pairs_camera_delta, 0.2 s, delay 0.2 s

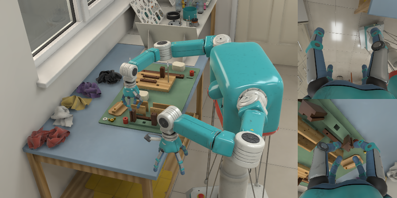R -85 35 1899, 6 82 57, -95 -14 30, 44, tips 0 -29 123, 29 0 123, 0 29 123, -29 0 123. L 87 242 1412, 6 82 57, -54 -45 71, 126, tips 0 73 123, 73 0 123, 0 -73 123, -73 0 123. Base. Camera 1224, -6 -82 -57

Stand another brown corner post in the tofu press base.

R: position x=-1 y=+8 z=+6 grip=-1 index index_x=+0 index_y=+0 index_z=+0 middle middle_x=+0 middle_y=+0 middle_z=+0 ring ring_x=-1 ring_y=+0 ring_z=+0 | L: position x=+0 y=+0 z=+0 | base forward=+0 left=+0 turn_left=+0.0
